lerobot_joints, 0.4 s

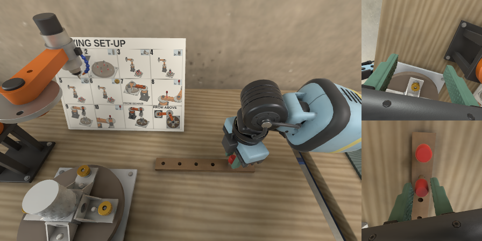R joints 104 40 -78 123 -100 98 -23, 414 -146 58, 0 0 -100, -97 -25 0, 28. L joints 89 119 -46 131 -69 92 -68, 267 484 206, 0 0 -100, 100 6 0, 72. Torso joints 351. Base. Head 0 50. Camera 210 0 467, 64 0 -77, 0 -100 0
{"right_j1.pos": 104.0, "right_j2.pos": 39.9, "right_j3.pos": -77.6, "right_j4.pos": 123.3, "right_j5.pos": -100.3, "right_j6.pos": 98.3, "right_j7.pos": -23.3, "right_grip.pos": 25, "left_j1.pos": 88.9, "left_j2.pos": 118.5, "left_j3.pos": -45.6, "left_j4.pos": 131.0, "left_j5.pos": -69.0, "left_j6.pos": 91.5, "left_j7.pos": -67.7, "left_grip.pos": 66, "t1.pos": 350.7, "forward.pos": 0.0, "left.pos": 0.0, "turn_left.pos": 0.0, "pan.pos": 0.0, "tilt.pos": 50.0}

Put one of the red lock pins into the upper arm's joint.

{"right_j1.pos": 104.6, "right_j2.pos": 39.8, "right_j3.pos": -77.1, "right_j4.pos": 123.5, "right_j5.pos": -99.4, "right_j6.pos": 98.8, "right_j7.pos": -23.1, "right_grip.pos": 0, "left_j1.pos": 88.9, "left_j2.pos": 118.5, "left_j3.pos": -45.6, "left_j4.pos": 131.0, "left_j5.pos": -69.0, "left_j6.pos": 91.5, "left_j7.pos": -67.7, "left_grip.pos": 66, "t1.pos": 350.7, "forward.pos": -0.1, "left.pos": 0.1, "turn_left.pos": 0.0, "pan.pos": 0.1, "tilt.pos": 50.0}
